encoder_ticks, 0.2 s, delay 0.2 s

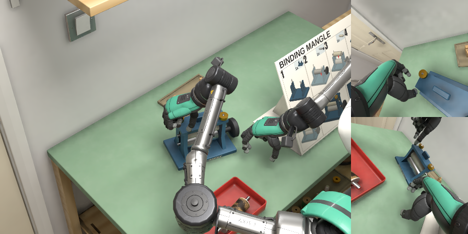R joints 130 32 -103 130 -113 71 -93, 434 18 883, 0 1 -100, 96 29 0, 59, tips 15 10 124, 24 84 126, 6 84 125, -10 40 66, -21 39 60. L joints 104 36 -69 97 51 -111 84, 607 170 962, 0 0 -100, -79 -61 0, 25, tips 16 -20 125, 15 -74 126, 6 -44 74, -10 -40 66, -21 -40 59. Torso joints 139. Base. Camera -108 850 1967, 52 -49 -70, -68 -74 1
3522,2411,871,3523,768,2860,993,59,15,10,124,24,84,126,6,84,125,-10,40,66,-21,39,60,3232,2461,1259,3152,2634,787,3007,25,16,-20,125,15,-74,126,6,-44,74,-10,-40,66,-21,-40,59,139,0,0,2048

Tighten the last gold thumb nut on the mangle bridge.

3519,2410,868,3522,764,2858,994,59,15,10,124,24,83,126,6,83,125,-10,40,66,-21,39,60,3247,2475,1259,3150,2659,853,2907,32,15,-15,124,15,-79,126,6,-44,74,-10,-40,66,-21,-40,59,140,0,0,2048
